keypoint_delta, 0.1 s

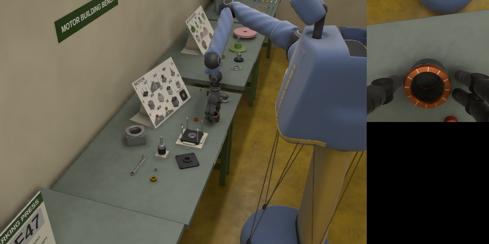R 183 1276 1954, 1 100 3, -47 4 -88, 77, tips 0 -50 176, 15 49 178, -15 49 178. Base. Camera 1319, 0 56 83, 100 0 0

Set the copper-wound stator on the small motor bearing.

R500505500502500504497499496t500499500i500500500m500500500 B500500500
